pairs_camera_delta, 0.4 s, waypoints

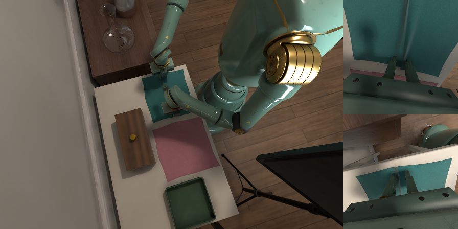R -49 -209 1003, 0 28 96, 96 -27 8, 23. L 11 -11 945, -1 29 96, 96 -26 8, 23. Base. Camera 1738, 0 -28 -96

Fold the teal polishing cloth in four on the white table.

R: position x=+0 y=+0 z=+2 rotation rx=+0.3 ry=+0.0 rz=-0.1 grip=-8 | L: position x=+0 y=+1 z=+2 rotation rx=+0.1 ry=-0.2 rz=-0.2 grip=-7 | base forward=+0 left=+0 turn_left=+0.0
